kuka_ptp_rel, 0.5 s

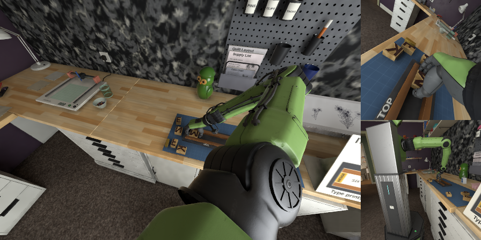R joints -56 91 98 7 70, 338 -440 771, 0 0 -100, 90 43 0, 54, tips 15 12 124, 24 81 125, 7 81 125, -10 41 63. Torso joints 681. Base. Head -48 50. Camera 102 -58 1432, 43 -48 -77, -74 -67 0

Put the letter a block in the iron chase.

PTP_REL {A1 -0.01, A2 0.03, A3 0.15, A4 -0.14, A5 0.02}
GRIP(54.6)
SET_torso({t1 16.8})
